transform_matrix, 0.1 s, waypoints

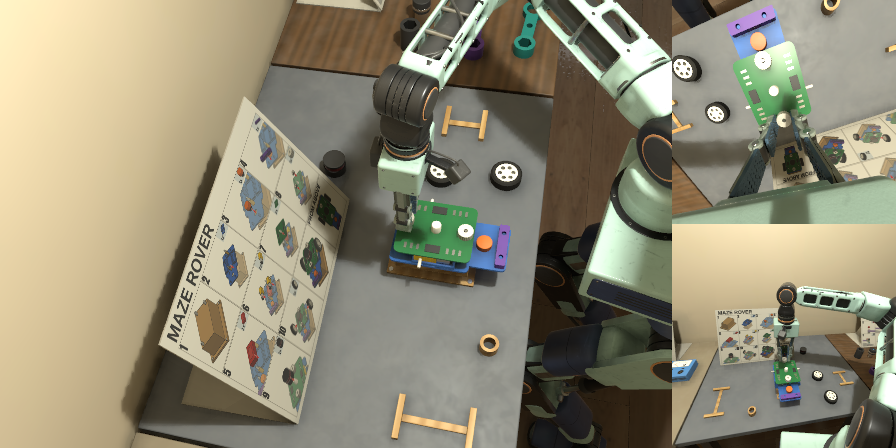R 387 166 129, 0 0 -100, -14 99 0, 24. Base. Camera 148 757 1140, 28 -44 -85, -90 -42 -8
matrix: -0.991 -0.136 -0.001 0.387 -0.136 0.991 -0.001 0.166 0.001 -0.001 -1.000 0.129; gripper: 0.024
base: 0.000 0.000 0.000

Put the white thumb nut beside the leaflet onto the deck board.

matrix: -0.991 -0.131 -0.001 0.387 -0.131 0.991 -0.001 0.166 0.002 -0.001 -1.000 0.126; gripper: 0.020
base: 0.001 0.000 0.000
